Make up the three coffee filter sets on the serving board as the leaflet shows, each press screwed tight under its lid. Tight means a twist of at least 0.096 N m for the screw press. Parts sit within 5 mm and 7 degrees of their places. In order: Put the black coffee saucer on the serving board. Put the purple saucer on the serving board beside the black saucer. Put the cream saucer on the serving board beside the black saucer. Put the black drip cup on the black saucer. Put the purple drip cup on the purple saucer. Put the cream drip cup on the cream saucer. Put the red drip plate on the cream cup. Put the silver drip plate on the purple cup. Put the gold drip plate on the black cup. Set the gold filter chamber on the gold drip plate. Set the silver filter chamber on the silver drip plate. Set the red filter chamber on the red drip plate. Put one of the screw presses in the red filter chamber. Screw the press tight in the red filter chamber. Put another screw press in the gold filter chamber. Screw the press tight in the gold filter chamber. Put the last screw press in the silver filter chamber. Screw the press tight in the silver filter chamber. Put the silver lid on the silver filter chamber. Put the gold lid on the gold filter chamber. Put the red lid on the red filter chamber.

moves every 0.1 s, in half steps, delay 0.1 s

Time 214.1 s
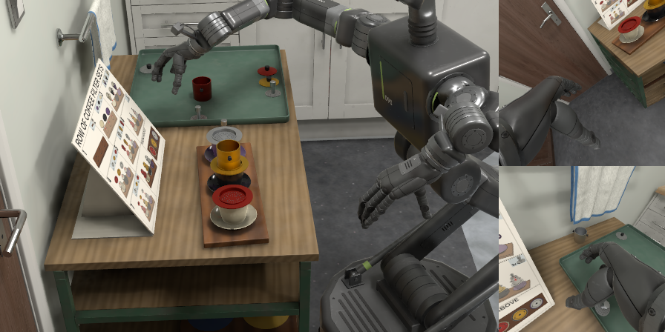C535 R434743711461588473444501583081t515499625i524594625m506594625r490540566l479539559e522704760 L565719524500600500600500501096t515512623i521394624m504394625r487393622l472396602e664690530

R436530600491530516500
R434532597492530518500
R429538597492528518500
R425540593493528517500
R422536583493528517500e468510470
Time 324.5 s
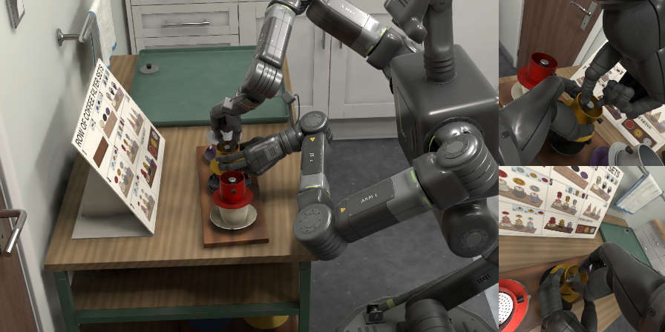C535 R483741626501600500412501547009t515530624i515563626m507545571r490540564l479539558e528668688 L483750625420541544549500587051t515487624i524421625m507421625r490457556l478458551e534752552

R502498499498382501500m500500502l500500501
R502498499498388501500m500500502e539540595
R502498499498394501500
R502498499498402501500
R500498500498410501500
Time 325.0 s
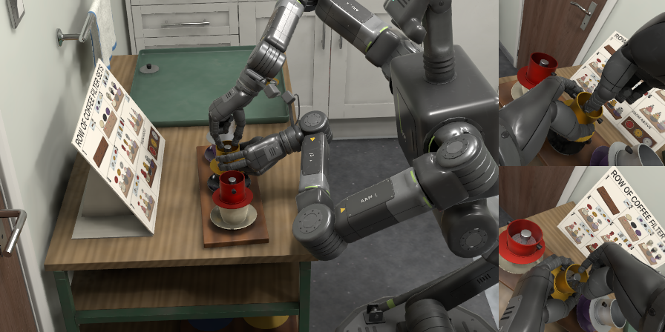C535 R483741626500600501413500450008t515531625i515563626m507544573r490540566l479539559e536677708 L483750625420541544549500587051t515487624i524421625m507421625r490457556l478458551e534752552

R500498500499414498500m499499501
R500498500499414498500
R500498500500412500500
R500498500500408500500
R502498499500400500500
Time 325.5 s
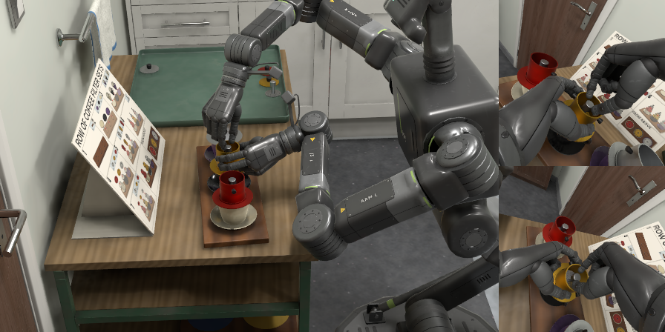C535 R482741626500600501468501405008t515531625i515563626m506543575r490540566l479539559e534689711 L483750625420541544549500587051t515487624i524421625m507421625r490457556l478458551e534752552

R501498497500392500500e452540453
R502498499500386500500
R504498498500382500500
R504500498500380500500e442518404
R503500496500380500500
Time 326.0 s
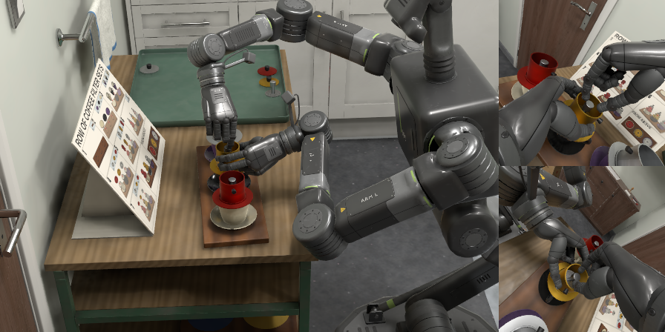C535 R483741626500600500557500418008t515531625i515563626m506543575r490540566l479539559e521697696 L483750625420541544549500587051t515487624i524421625m507421625r490457556l478458551e534752552

R501496497503382501500e455498390 L502498499i498515498m499515496
R502498499503390501500
R502506499503428501500
R502514499
R501514502
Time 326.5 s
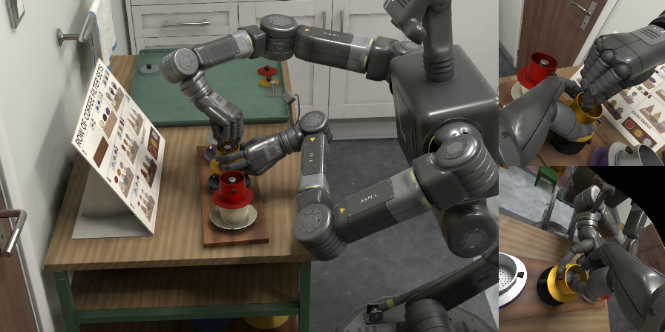C535 R483742625500600499597500474008t515531625i515563626m506543575r490540566l479539559e514698678 L483750625420541544549500587051t515487624i524422626m506421625r490457556l478458551e534752552

R500504500503500501500
hold
hold
R502498499
R504500498
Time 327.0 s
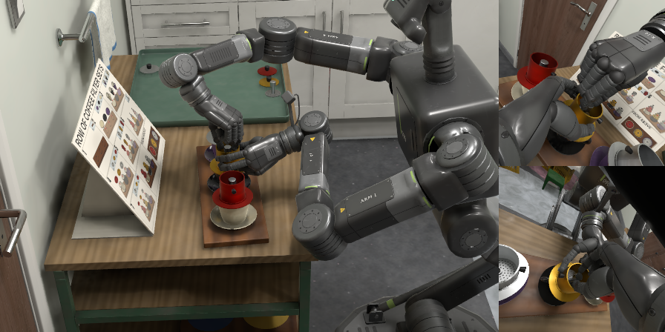C535 R483743625500600500597500475008t515531625i515563626m506543575r490540566l479539559e514699678 L483750625420541544549500587051t515487624i524422626m506421625r490457556l478458551e534752552

Rt500504500i501496500
R504502498t500506500i501494500
R502502499t500501500i501494500
Rt500505498i500496498
R501502497500508500500t501510496i501491496m500500498r500500498l500500498
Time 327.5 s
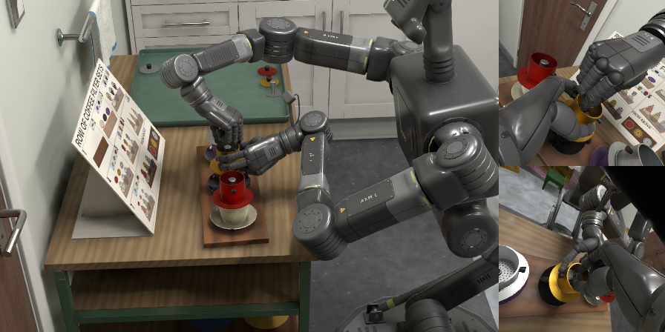C535 R483744625500600500597500474005t515532625i516561626m506543574r490540566l479539559e514699678 L483750625420541544549500587051t515487624i524422626m506421625r490457556l478458551e534752552

R501502497501544502500t501516495i502486495m501500497r500500497l501500497e508496532
R501500497501584502500t501516495i502486495
R502498499500612500500m500500497r500500497l501501497e537496598
R502498499498620501500m500500497r500500497
R500498500498620501500m500500497l500500498e555488602
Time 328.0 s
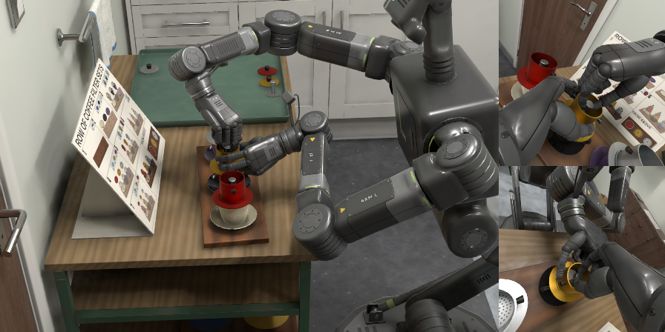C535 R482744625499600501562501422004t514533624i516560625m506544570r490540562l479540555e520698694 L483750625420541544549500587051t515486624i524421626m506421625r490457556l478458551e534752552

R502500499498620501500t503515495m500500497r500500497l500500498
R502500499498618501500
R502500499498616501500m500500497r500501497l500501498e557458565
R502500499498604501500
R502500499498594501500m500500497r500501498l500501498e538436520
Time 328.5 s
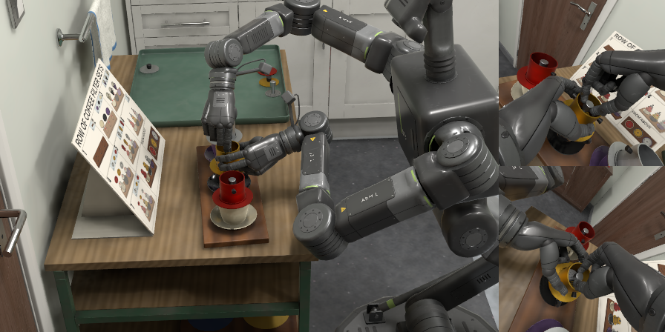C535 R482744626500600501466501406004t515533624i516560625m507544566r490541558l478541552e533690711 L483750625420541544549500587051t515487624i524421626m506421625r490457556l478458551e534752552

R502500499498588501500
R503498501500584500500m500501497r500501499l500501499
R502500499500582500500e502468487
R502500499502586499500e486496483
R501500497500598500500t503514496r500501499e469514471
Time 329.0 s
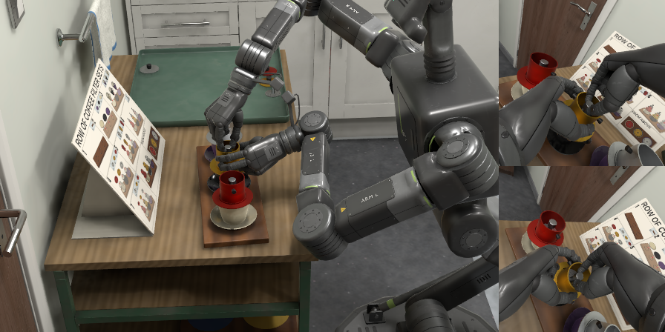C535 R482744626500600500413501450004t515533624i516560625m507545563r490542556l478542551e536680710 L483750625420541544549500587051t515487624i524422626m506421625r490457556l478458551e534752552

R501500497500608500500
R501498497501616502500e454476423
R501500497503618501500
R501500497502622499500e452470390
R502500499502620499500e460472388
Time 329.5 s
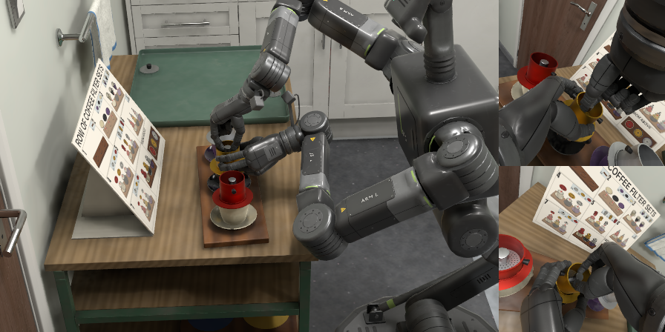C535 R482744626500600499405500532005t515533624i516560625m507545563r490543556l478542551e526677692 L483750625420541544549500587051t515487624i524422626m506421625r490457556l478458551e534752552

R504500498502622499500e467476388
R504500498502620499500
R504500498502620499500e480492404
R502500499501620497500e488488406
R503498496502622499500
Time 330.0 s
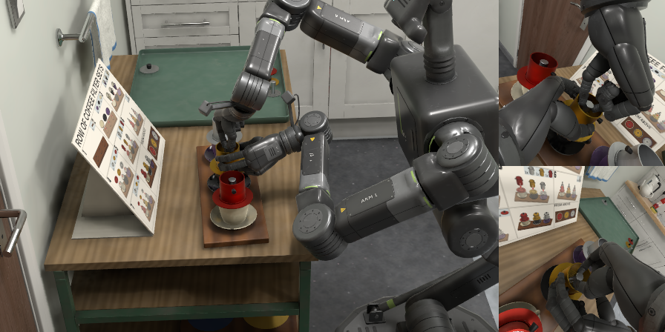C535 R483744626499600500474500597005t514533624i516560625m507545563r490543556l478542551e520673669 L483750625420541544549500587051t515487624i524422626m506421625r490457556l478458551e534752552

R503500496499610498500
R503500496499572498500
R504500498499532498500
hold
Rt505515496
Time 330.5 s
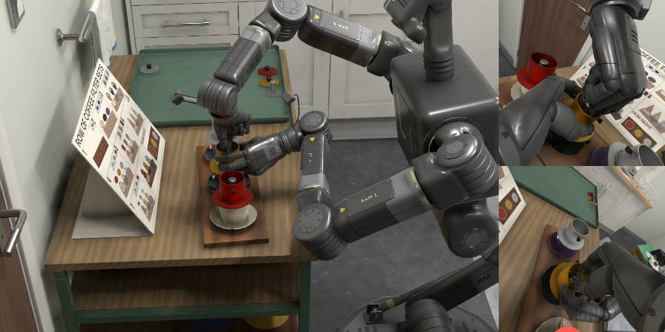C535 R483744626499600500526500597005t514533624i516560625m507545563r490543556l478542551e518676662 L483750625420541544549500587051t515487624i524422626m506421625r490457556l478458551e534752552

Ri502487496
R501498497t502507498i501494498
R501496497t499500500i500499500
R502490499t499499500i500501500
R503480501t500498500i500501500 L501498502
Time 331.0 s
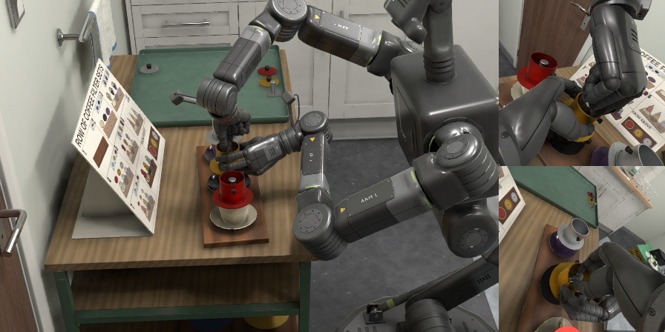C535 R483744626500600500526500597007t514532625i515562626m507545563r490543556l478542551e518676662 L483750625420541544549500587051t515487624i524422626m506421625r490457556l478458551e534752552

R503478501500474500500e510478506
R502484499500430500500e518466520
R502494499500396500500t500499500m500500503r500500503l501498502e524458537
R503498501500384500500i500501500m500500505r500499504l500499503
R503498501500382500500m500497506r500498507l501498506 L500500500
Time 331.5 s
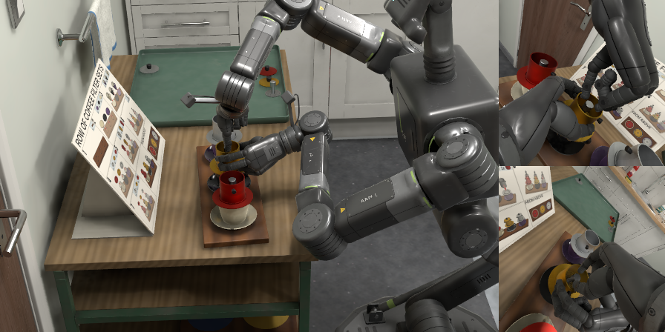C535 R482741626500600500470500595008t514530624i515562625m507544565r490542558l478540553e522668669 L483750625420541544549500587051t515487624i524422626m506421625r490457556l478458551e534752552

R502498499500382500500m500499506e527486583
R502498499500382500500t501500500m499501504r500500504l500500503
R502496499500382500500m499501504r500500502l500500502
R504498498500380500500r500500502l500500502e536522610
R502496499500382500500m500500502
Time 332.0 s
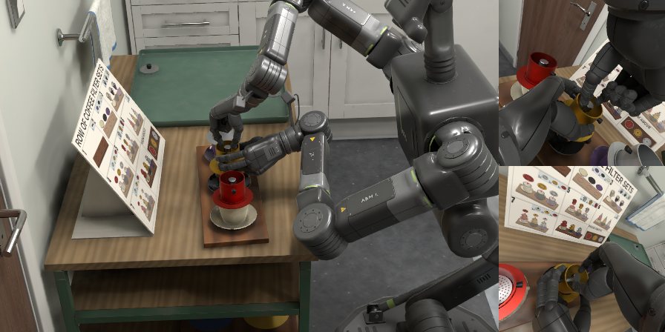C535 R482741626501600500404501528008t515530624i516563625m506543572r490541564l478540558e529669691 L483750625420541544549500587051t515487624i524422626m506421625r490457556l478458551e534752552

R502498499498384501500m500500502r500500502 Lt500470494i498515497m501515496
R503498501498390501500e537544585
R503498501498398501500
R500496500498408501500
R497498499499414498500
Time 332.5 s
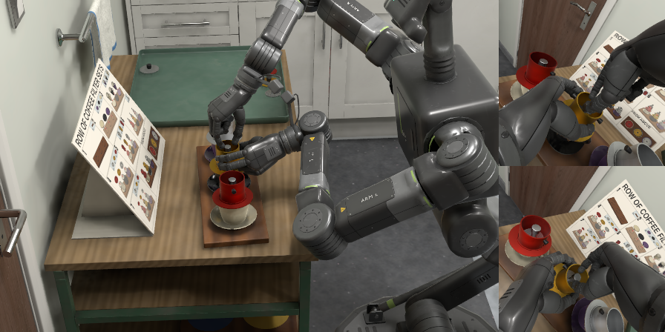C535 R483741626500600501422500437008t515530624i516563625m506543574r490541566l479540559e537678709 L483750625420541544549500587051t515487625i524422625m507421625r490457556l478458551e534752552

R497498499499418498500e498536517
R499498498500416500500
R502496499498416501500
R502498499500408500500
R500498500500398500500e456546465
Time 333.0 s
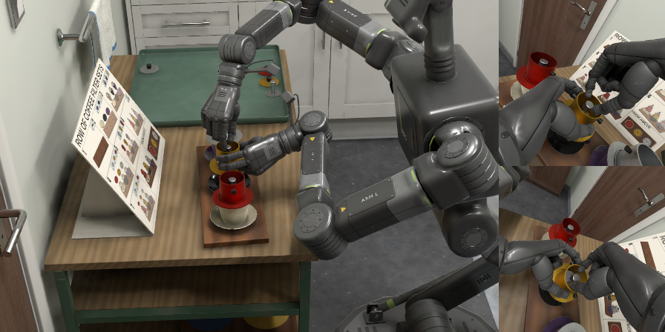C535 R482741626500600501473501404008t515530624i516563625m506543574r490541566l479540559e534689711 L483750625420541544549500587051t515487625i524422625m507421625r490457556l478458551e534752552

R500500496500388500500
R502498495500384500500
R503498496500380500500e441522411
R504498498500378500500
R504498498500380500500
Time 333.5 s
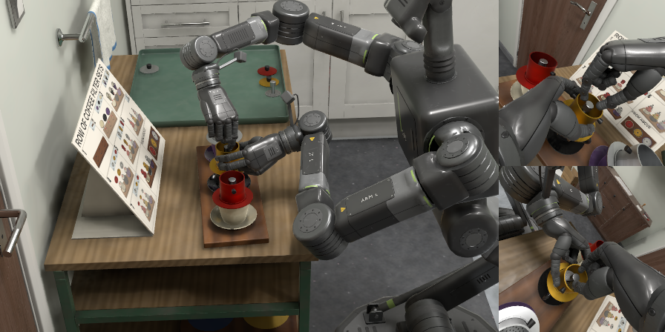C535 R482741626499600500563500422008t515530624i516563625m506543574r490541566l479540559e520696694 L482750625420541544549500587051t515487625i524422625m507421625r490457556l478458551e534752552

R504500498502380499500e459500390
R502504499503404501500
R503512501503444501500 Lt501469494m499514497
R501514502
hold
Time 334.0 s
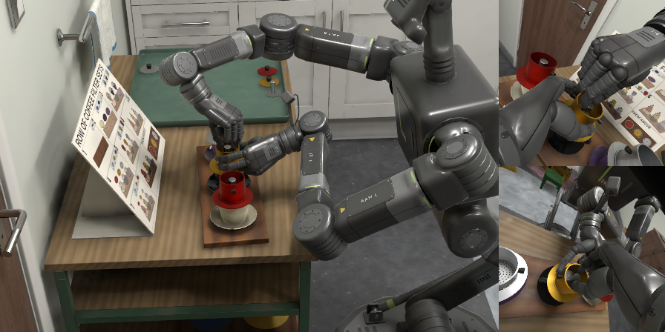C535 R483743626500600499597500475008t515530624i516563625m506543574r490541566l479540559e515697678 L482750625420541544549500587051t515487625i523422625m507421625r490457556l478458551e534752552

hold
hold
R504498498
R504500500503500501500t500503500i500497500
Rt500505500i500495500
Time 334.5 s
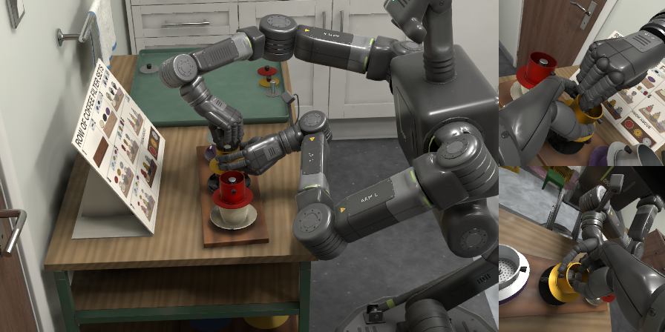C535 R483744626500600500597500475007t515531625i516562626m506543574r490541566l479540559e514697678 L483750625420541544549500587051t515487625i523422625m507421625r490457556l478458551e534752552

R502502499501500502500t500503500i500495500
Ri500499499
R502500499500508500500t501507498i501494498m500500499r500500499
R502500499500544500500t501513496i502489496m500500497r500500497l500500498
R502500499500584500500t501516495i502485495l501500497e523504572
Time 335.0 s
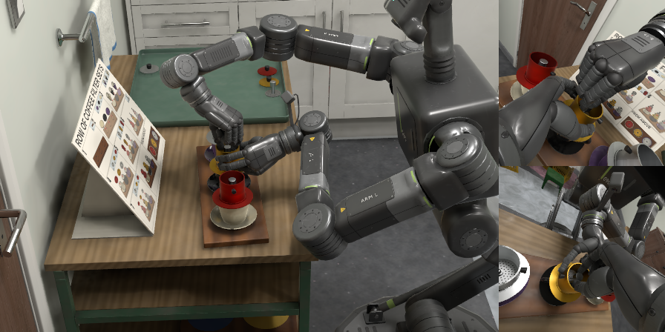C535 R483744626499600501591501459005t514533624i516560625m506544573r490541564l478540558e515697680 L482750625420541545549500587051t515487625i523422625m507421625r490457556l478458551e534752552

R503500501498610501500t502515495i502486495m500500497r500500497
R503498501498618501500m500500497r500500497l501501498e547492604
R502498499498622501500m500500497l500500498
R503498496500620500500m500500497r500500497l500500498e561476592
R503498496498616501500
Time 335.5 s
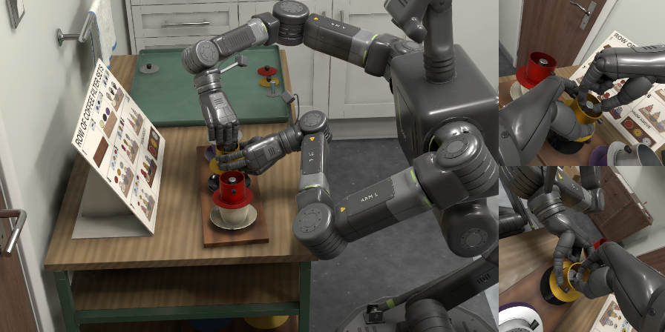C535 R482744626500600501527501404004t514533624i516560625m506544569r491541561l479540555e526695703 L482750625420541544549500587051t515487625i523422625m507421625r490457556l478458551e534752552

R501498497498612501500m500500497r499500497l500501498e555458559
R501498497498602501500e548446538 Le499502498
R501498497499590503500
R501498497499584503500t503515496m500500497r500501498l500501498
R502498499498582501500
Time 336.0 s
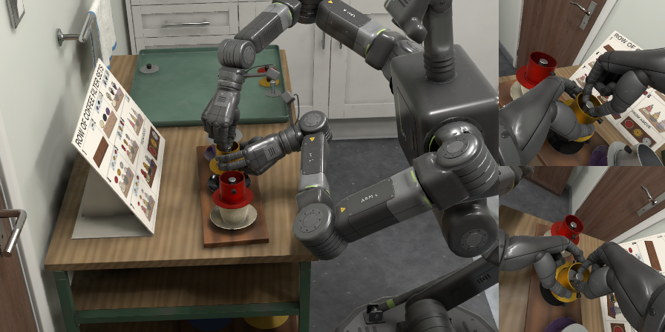C535 R482744626500600501449501414004t514533624i516560625m506544566r490541558l478541553e536683711 L482750625420541545549500587051t515487625i523422625m507421625r490457556l478458551e534752552

R504498498500580500500e507460487
R504498498500580500500t503515495m500501498r500501499e492490486
R502500499500590500500e475516479
R501500497500600500500e461516462
R501500497500610500500
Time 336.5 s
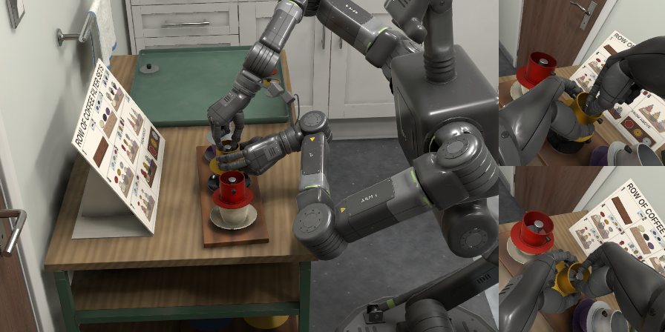C535 R482744626500600500403500477005t514533624i516560625m506545562r490542556l478542551e533680707 L482750625420541544549500587051t515487625i523422625m507421625r490457556l478458551e534752552

R503500496501616502500
R504500498503620501500e451470397
R504500498502620499500e457468387
R504498498502620499500e465472389
R504498498502622499500
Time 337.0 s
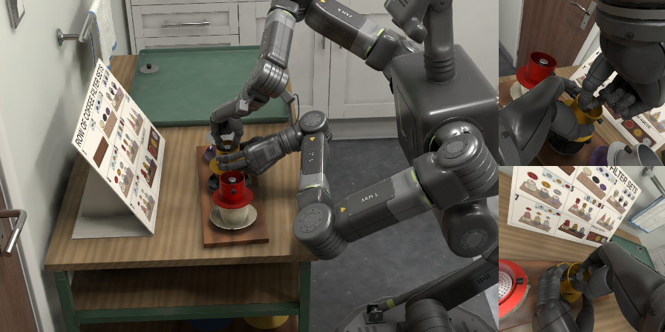C535 R482744626499600499420500559005t514533624i516560625m506545562r490542556l478542551e523674684 L483750625420541544549500587051t515487625i523422625m507421625r490457556l478458551e534752552

R504500498502622499500e475494398
R504498498501620497500e486488406
R504498498500620500500e495482410
R504498498500618500500
R504498498500588500500 Lt502469493i499514498m499514497
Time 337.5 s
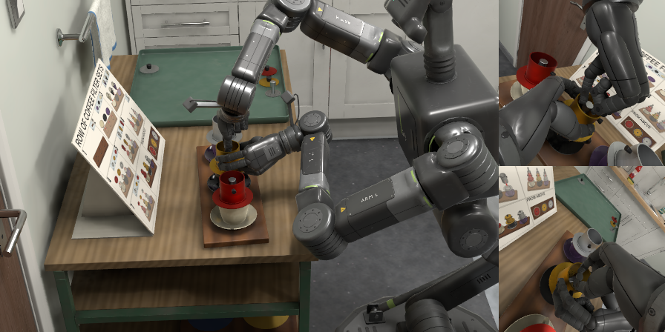C535 R483744626499600500506500600005t515533624i516560625m506545562r490542556l478542551e520672663 L483750625420541544549500587051t515487625i523422625m507421625r490457556l478458551e534752552

R502498499499544498500
R502498499500512500500 L502498499
hold
hold
Rt502509497i501491497r500501500
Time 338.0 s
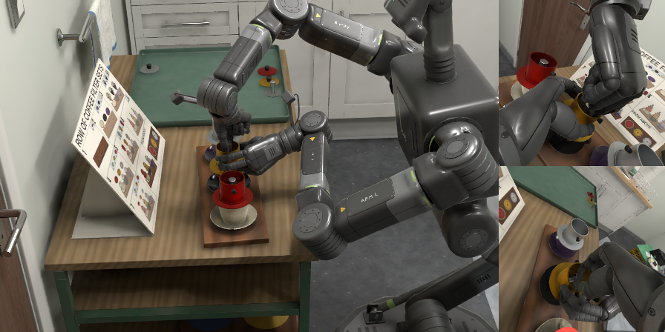C535 R483744626500600500526500597005t515533624i516560625m506545562r490542556l478542551e519674661 L483750625420541544549500587050t515487625i524422626m506421625r490457556l478458551e534752552

R502494499t500502499i500498499r500501500
R501486497t500499500i500501500r500499500
R501478497499494498500t500499500i500502500r500499500
R502480499499458498500t500499500e512476509
R503490501500416500500
R504496500501388502500m500499505r500500503l500499501
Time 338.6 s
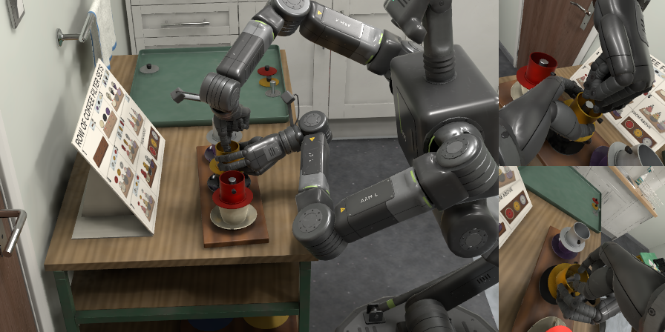C535 R483741626500600500501500600008t514531624i516562625m506545562r490542556l478542551e521670664 L483750625420541544549500587050t515487625i524422626m506421625r490457556l478458551e534752552

R504496498500382500500m500499504r500499504l501498505
R502496499500382500500i500501500m500499508r500499508l500499504e526480577
R502496499500382500500m500500505r500499506l500499503
R502496499500382500500m500500503l500500502e532498598
R504498498500382500500m500500502r500500502
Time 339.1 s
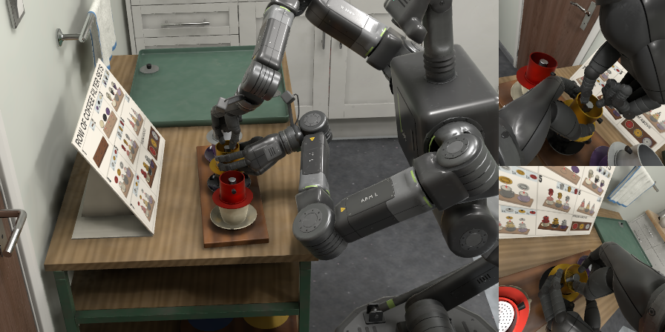C535 R483741626501600500417500556008t514531624i516564625m506544570r490540564l478540556e527667683 L483750625420541544549500587050t515487625i524422626m506421625r490457556l478458551e534752552

R503498501500382500500m500500502l500500502e539524611
R503498501500382500500r500500501
R502498499498386501500m500500502l500500502
R502498499497392499500m500500502e533546578
R499498498497402499500
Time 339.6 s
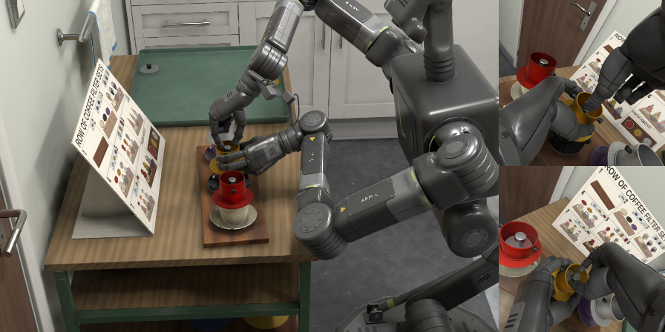C535 R483741626500600501410501457008t514531624i516564625m506543573r490540566l478540559e535675706 L483750625420541544549500587050t515487625i524422626m506421625r490457556l478458551e534752552

R499496498498410501500
R499498498498416501500m500500501
R497498499500416500500l501499501
R500498500499414498500
R502498499499408498500
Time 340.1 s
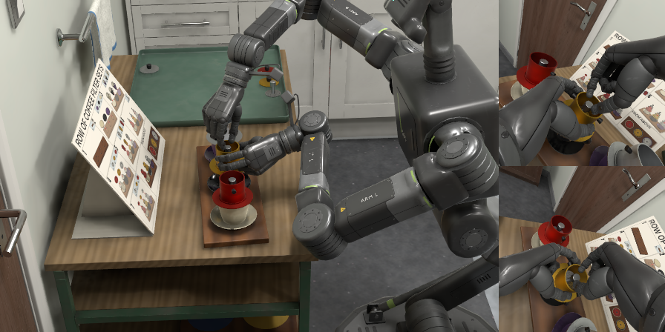C535 R482741626500600501453501412008t514531624i516564625m507543574r490540566l479539560e535686712 L483750625420541544549500587050t515487625i524422626m506421625r490457556l478458551e534752552

R502498499500398500500
R501500497500390500500
R501500497500384500500e443534433
R502498499500382500500
R502496499500382500500e444510405
